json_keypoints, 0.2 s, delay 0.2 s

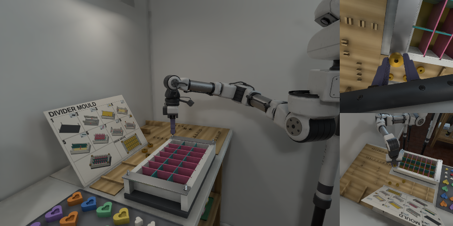R 747 -50 108, 0 1 -100, -42 91 1, 28. Base. Camera 401 711 397, 42 -88 -24, -91 -42 -3
{"arm": {"points": [746.5, -50.5, 228.2, 757.2, -71.4, 108.1, 736.9, -27.7, 108.4]}, "base": [0.0, 0.0, 0.000]}

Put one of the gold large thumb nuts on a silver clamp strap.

{"arm": {"points": [745.4, -50.0, 223.0, 750.2, -58.2, 102.9, 741.7, -39.9, 103.0]}}
